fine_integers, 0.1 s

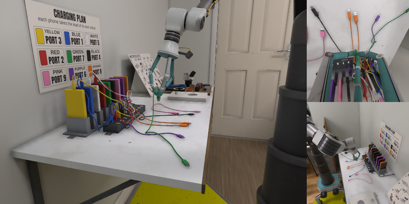R 434 -176 124, 21 24 -95, 44 84 31, 1, tips 0 -13 198, 4 1 198, -3 1 198. Base. Camera 214 562 286, 30 -92 -25, -95 -30 -2
43412,-17633,12379,7309,28775,4285,55,0,-1336,19754,356,122,19841,-256,137,19843,0,0,0

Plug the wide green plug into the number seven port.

47385,-20561,11910,5370,29370,4266,6885,0,2574,17922,-4223,-2428,16593,4211,-2426,16635,-6,-4,-2
